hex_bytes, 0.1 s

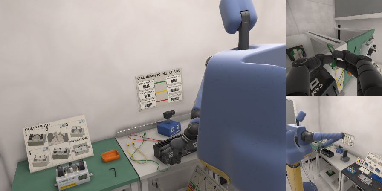R 40 802 1265, -69 72 -2, -71 -69 -16, 0, tips 0 -12 157, 15 3 160, -15 15 162. Base. Camera 860, -3 29 96, 99 11 0

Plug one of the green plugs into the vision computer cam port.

8197457637D78FB74CFFF800800800800800800800800800800800800
